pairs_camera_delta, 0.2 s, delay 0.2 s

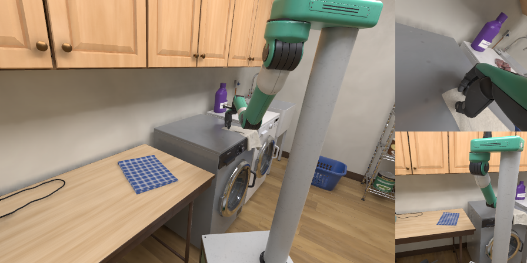R 239 -44 1667, -7 93 35, -8 -36 93, 27, tips 20 35 153, 30 83 154, 6 81 154. Camera 1393, 8 -93 -35

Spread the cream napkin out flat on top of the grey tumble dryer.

position x=-49 y=+5 z=-9 rotation rx=-0.3 ry=-0.1 rz=+0.0 grip=+1 thumb thumb_x=+2 thumb_y=-1 thumb_z=+0 index index_x=+0 index_y=+1 index_z=+0 middle middle_x=+0 middle_y=+1 middle_z=-1
